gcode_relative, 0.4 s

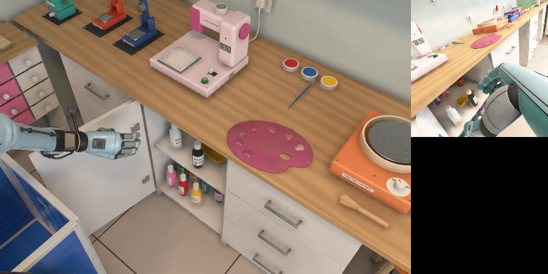R 23 571 351, -27 71 -64, 93 38 2, 75, tips 18 9 148, 25 102 150, 5 102 149, -15 103 145, -33 105 130. Camera 802 67 1365, -41 50 -76, 77 63 0

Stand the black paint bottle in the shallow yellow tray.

G91 G1 X53.1 Y50.7 Z-62.2 A-2.5 B-0.3 C2.5 S74.8
